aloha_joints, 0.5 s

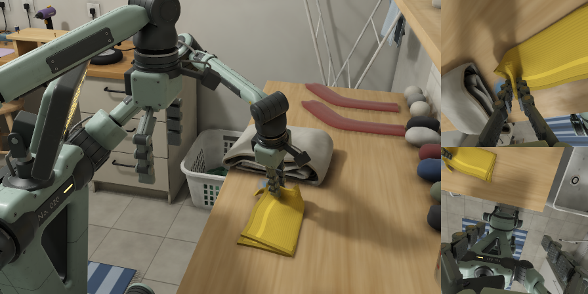R joints 160 23 -116 81 -29 108 -127, 398 -85 268, 0 0 -100, 0 -100 0, 116. L joints 138 31 -126 92 -67 92 26, 566 225 50, 11 30 -95, -32 -89 -32, 9. Torso joints 226. Camera 628 -669 629, -20 86 -47, 97 23 2
[2.410, 0.548, -2.199, 1.610, -1.172, 1.612, 0.458, 0.08, 2.797, 0.396, -2.031, 1.418, -0.509, 1.880, -2.221, 1.00, 0.226]

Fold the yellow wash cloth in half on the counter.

[2.447, 0.353, -2.302, 1.722, -1.354, 1.646, 0.644, 0.35, 2.798, 0.395, -2.031, 1.415, -0.508, 1.881, -2.220, 1.00, 0.226]
